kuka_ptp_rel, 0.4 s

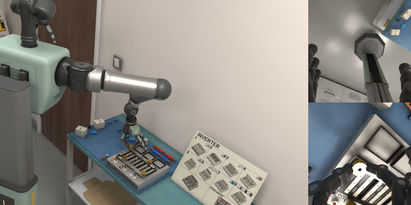R joints 85 69 -124 114 -58 -22 -155, 371 -402 91, 2 -11 -99, 28 -95 11, 17, tips 0 -18 144, 23 79 145, 0 16 146, -23 84 143. L joints 150 37 -119 114 -83 46 -114, 438 209 547, 0 0 -100, 0 -100 0, 126, tips 0 76 145, 23 -74 147, 0 -74 147, -23 -74 147. Torso joints 925. Base. Camera -1084 -878 1239, 84 22 -49, 33 -93 14

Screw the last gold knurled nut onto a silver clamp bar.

R: PTP_REL {A1 -0.31, A2 -1.81, A3 1.81, A4 -2.52, A5 -3.70, A6 4.31, A7 36.63}
R: GRIP(2.4)
L: PTP_REL {A1 0.28, A2 -0.25, A3 -0.04, A4 -0.45, A5 -0.32, A6 0.39, A7 -0.44}
SET_torso({t1 -3.3})
